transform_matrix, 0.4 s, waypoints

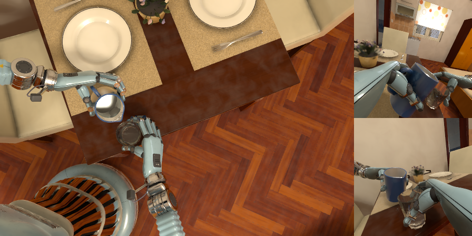R 414 -130 60, -6 79 -61, 98 17 12, 68, tips 16 46 130, 25 131 128, 7 129 127, -11 126 122, -28 129 106. L 471 -30 112, -52 -58 -63, -78 62 7, 85, tips 15 -41 130, 25 -142 128, 6 -144 128, -12 -142 122, -28 -142 106. Camera 399 -297 1148, 12 5 -99, 40 -92 0
right matrix: -0.200 0.978 -0.060 0.414 0.591 0.169 0.789 -0.130 0.782 0.123 -0.612 0.060; gripper: 0.068; thumb: 0.016 0.046 0.130; index: 0.025 0.131 0.128; middle: 0.007 0.129 0.127; ring: -0.011 0.126 0.122; little: -0.028 0.129 0.106
left matrix: -0.350 -0.782 -0.516 0.471 -0.525 0.620 -0.583 -0.030 0.776 0.067 -0.627 0.112; gripper: 0.085; thumb: 0.015 -0.041 0.130; index: 0.025 -0.142 0.128; middle: 0.006 -0.144 0.128; ring: -0.012 -0.142 0.122; little: -0.028 -0.142 0.106

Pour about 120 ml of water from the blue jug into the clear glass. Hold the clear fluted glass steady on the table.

right matrix: -0.199 0.978 -0.061 0.414 0.591 0.169 0.789 -0.130 0.782 0.121 -0.611 0.060; gripper: 0.053; thumb: 0.017 0.057 0.130; index: 0.024 0.115 0.127; middle: 0.006 0.122 0.127
left matrix: -0.229 -0.828 -0.513 0.512 -0.328 0.561 -0.760 -0.032 0.917 -0.005 -0.400 0.103; gripper: 0.071; thumb: 0.016 -0.056 0.131; index: 0.024 -0.125 0.130; middle: 0.006 -0.134 0.128; ring: -0.011 -0.137 0.123
